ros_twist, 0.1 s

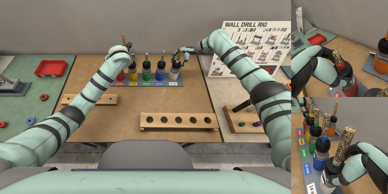R 577 -172 926, -29 36 -88, 78 63 0, 41, tips 13 10 104, 20 64 106, 5 63 105. L 574 158 929, 45 -15 -88, -32 -95 0, 40, tips 13 -11 105, 20 -63 106, 6 -65 106. Base. Head 0 56. Camera 107 -1 1395, 48 0 -87, 0 -100 0

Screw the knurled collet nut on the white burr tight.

right_twist: {linear: {x: 0.004, y: 0.001, z: -0.002}, angular: {x: 0.00, y: -0.08, z: -0.41}}
right_gripper: {position: 0.026}
right_thumb: {thumb_x: -0.001, thumb_y: 0.055, thumb_z: -0.010}
right_index: {index_x: 0.000, index_y: -0.029, index_z: -0.010}
right_middle: {middle_x: 0.000, middle_y: -0.019, middle_z: -0.009}
left_twist: {linear: {x: -0.003, y: 0.008, z: 0.008}, angular: {x: -0.03, y: 0.01, z: -0.38}}
left_gripper: {position: 0.025}
left_thumb: {thumb_x: 0.001, thumb_y: -0.051, thumb_z: 0.000}
left_index: {index_x: -0.008, index_y: 0.018, index_z: 0.001}
left_middle: {middle_x: 0.000, middle_y: 0.020, middle_z: -0.001}
cmd_vel: {linear: {x: 0.000, y: 0.000}, angular: {z: 0.00}}
head: {pan: 0.00, tilt: 0.00}
